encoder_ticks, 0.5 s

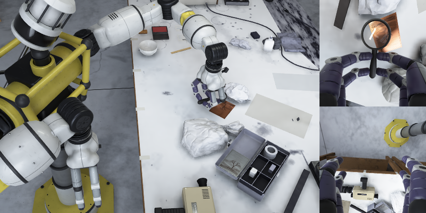R joints 125 49 -91 116 -58 102 122, 500 -300 283, 0 0 -100, -62 79 0, 202, tips 29 -117 235, 29 116 235, -29 116 235, -29 -116 235. L joints 111 58 -107 99 -79 91 10, 682 503 59, -2 0 -100, 87 -49 -2, 10, tips 29 22 209, 29 -14 208, -29 -22 210, -29 23 210. Torso joints 581. Camera 1038 -827 1413, -30 62 -72, 89 46 3
3471,2609,1008,3373,1389,3209,3439,202,29,-117,235,29,116,235,-29,116,235,-29,-116,235,3307,2714,836,3178,1153,3079,2161,10,29,22,209,29,-14,208,-29,-22,210,-29,23,210,581

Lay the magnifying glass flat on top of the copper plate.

3472,2610,1009,3373,1390,3208,3439,202,29,-117,235,29,116,235,-29,116,235,-29,-116,235,3298,2675,823,3116,1148,3051,2134,0,29,21,208,29,-8,205,-29,-11,204,-29,10,203,580
